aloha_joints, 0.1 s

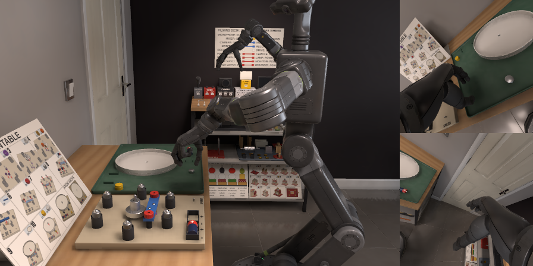R joints 70 87 -27 135 -88 96 -133, 304 -330 353, 0 0 -100, 100 0 0, 96, tips 15 -12 123, 21 106 124, 4 106 125, -13 107 122, -28 104 102. L joints 65 79 -88 140 31 -74 87, 342 296 90, 1 0 -100, -97 -25 0, 40, tips 15 -20 125, 24 -74 125, 7 -75 125, -10 -41 66, -21 -39 59. Torso joints 362. Base. Camera 40 1368 524, 23 -93 -28, -97 -24 1
[1.128, 1.376, -1.529, 2.446, 0.544, -1.290, 1.510, 0.41, 0.015, -0.020, 0.125, 0.024, -0.074, 0.125, 0.007, -0.075, 0.125, -0.010, -0.041, 0.066, -0.021, -0.039, 0.059, 1.224, 1.517, -0.477, 2.357, -1.536, 1.670, -2.329, 1.00, 0.015, -0.012, 0.123, 0.021, 0.106, 0.124, 0.004, 0.106, 0.125, -0.013, 0.107, 0.122, -0.028, 0.104, 0.102, 0.362, 0.000, 0.000, 0.000]

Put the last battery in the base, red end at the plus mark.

[1.178, 1.149, -1.570, 2.422, 0.536, -1.463, 1.617, 0.42, 0.015, -0.020, 0.125, 0.024, -0.074, 0.125, 0.007, -0.075, 0.125, -0.010, -0.041, 0.066, -0.021, -0.039, 0.059, 1.228, 1.513, -0.474, 2.353, -1.534, 1.676, -2.329, 1.00, 0.015, -0.012, 0.123, 0.021, 0.106, 0.124, 0.004, 0.106, 0.125, -0.013, 0.107, 0.122, -0.028, 0.104, 0.102, 0.360, 0.000, 0.000, 0.000]
